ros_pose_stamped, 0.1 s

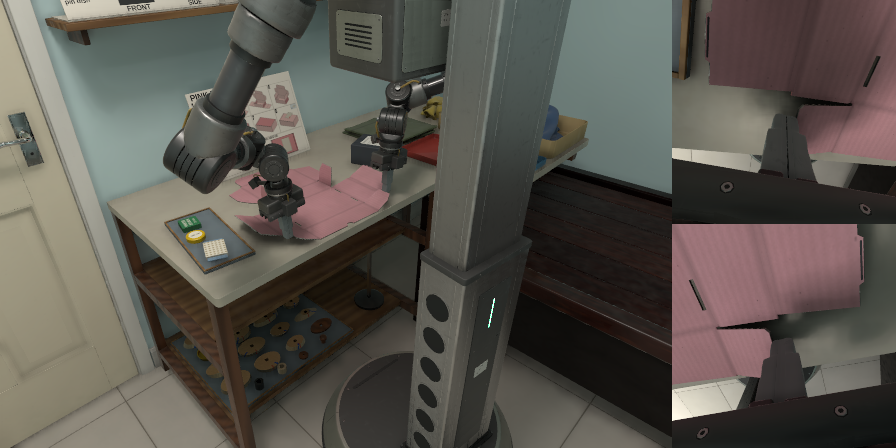R 355 -184 37, -1 10 -100, 7 -99 -10, 0. L 329 189 36, 1 -9 -100, 7 -99 9, 0. Base. Camera -575 685 676, 69 -50 -52, -60 -80 -3
right_pose: {position: {x: 0.3546, y: -0.1836, z: 0.0369}, orientation: {x: -0.998, y: -0.034, z: 0.001, w: 0.048}}
right_gripper: {position: 0.0000}
left_pose: {position: {x: 0.3286, y: 0.1892, z: 0.0359}, orientation: {x: 0.998, y: 0.035, z: 0.002, w: 0.047}}
left_gripper: {position: 0.0000}
base: {forward: 0.0000, left: 0.0000, turn_left: 0.000}

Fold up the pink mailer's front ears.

right_pose: {position: {x: 0.3532, y: -0.1714, z: 0.0515}, orientation: {x: -0.992, y: -0.034, z: 0.003, w: 0.122}}
left_pose: {position: {x: 0.3301, y: 0.1771, z: 0.0505}, orientation: {x: 0.992, y: 0.035, z: 0.003, w: 0.121}}
left_gripper: {position: 0.0050}
